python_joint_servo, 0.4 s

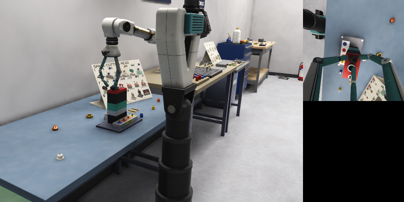R joints 70 50 -70 134 83 -102 101, 437 -155 225, 0 0 -100, 94 -35 0, 37, tips 0 -25 199, 22 12 200, -22 13 200. Torso joints 424. Base. Camera -382 926 548, 46 -84 -29, -87 -49 3
arm.servo_j([1.215, 0.875, -1.216, 2.334, 1.444, -1.780, 1.765])
arm.gripper.move(0.037)
arm.move_thumb(0.000, -0.025, 0.199)
arm.move_index(0.022, 0.012, 0.200)
arm.move_middle(-0.022, 0.013, 0.200)
torso.move(0.424)
base.move(0.000, 0.000, 0.000)

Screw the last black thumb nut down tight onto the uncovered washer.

arm.servo_j([1.226, 1.063, -1.142, 2.374, 1.532, -1.772, 1.396])
arm.gripper.move(0.040)
arm.move_thumb(0.000, -0.027, 0.200)
arm.move_index(0.023, 0.013, 0.200)
arm.move_middle(-0.023, 0.013, 0.200)
